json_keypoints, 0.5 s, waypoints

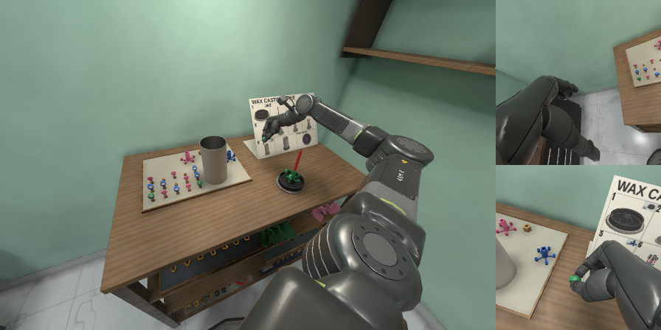R 437 -605 160, 15 42 -89, 90 -44 -5, 0, tips 15 41 124, 17 51 125, 7 45 63, -10 43 56, -22 42 50. L 367 50 510, 0 0 -100, -100 0 0, 96, tips 15 12 123, 21 -106 124, 4 -106 125, -13 -107 122, -28 -104 102. Head -49 37. Camera 96 -68 531, 48 -60 -64, -75 -66 6
{"right": {"points": [418.2, -655.1, 267.5, 427.7, -600.3, 160.7, 445.7, -609.0, 159.7], "thumb": [14.6, 41.4, 123.6], "index": [16.7, 51.1, 124.9], "middle": [6.6, 45.2, 62.6], "ring": [-9.8, 42.8, 55.6], "little": [-21.9, 41.7, 50.4]}, "left": {"points": [367.8, 49.6, 630.1, 309.2, 50.3, 510.4, 425.2, 50.1, 509.9], "thumb": [15.3, 12.0, 123.1], "index": [21.1, -105.7, 124.2], "middle": [4.0, -106.2, 125.3], "ring": [-12.5, -106.9, 121.5], "little": [-28.1, -104.4, 102.2]}, "head": [-0.854, 0.639]}

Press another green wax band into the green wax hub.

{"right": {"points": [305.3, -687.8, 225.9, 313.1, -632.5, 119.2, 331.3, -640.8, 118.1], "thumb": [16.1, 54.2, 118.9], "index": [18.5, 39.3, 119.6], "middle": [6.6, 44.8, 63.1], "ring": [-10.1, 42.7, 55.6], "little": [-21.6, 41.7, 50.4]}, "left": {"points": [367.6, 49.6, 630.1, 309.1, 50.3, 510.4, 425.1, 50.1, 509.9]}}
